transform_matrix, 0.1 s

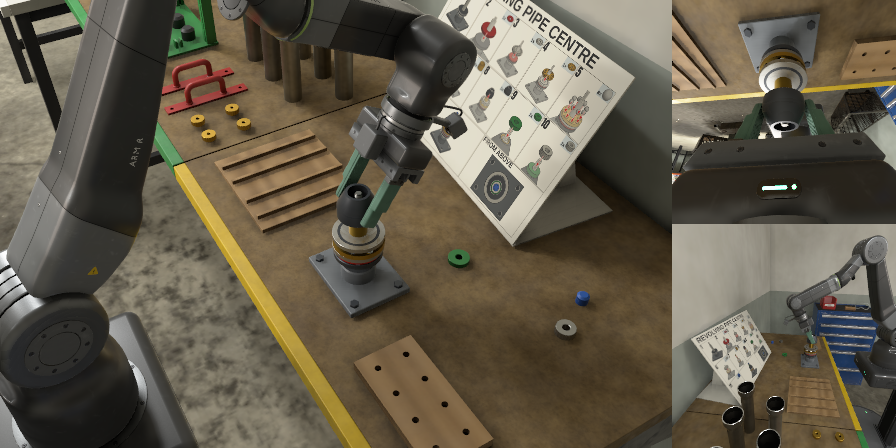R 482 30 147, -50 1 -87, 0 -100 0, 57. Base. Camera 114 -599 809, 34 64 -69, 87 -48 -2
matrix: 0.868 -0.002 -0.497 0.482 0.000 -1.000 0.005 0.030 -0.497 -0.005 -0.868 0.147; gripper: 0.057
base: 0.000 0.000 0.000

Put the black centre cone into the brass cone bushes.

matrix: 0.866 -0.003 -0.500 0.481 0.001 -1.000 0.006 0.030 -0.500 -0.006 -0.866 0.143; gripper: 0.047
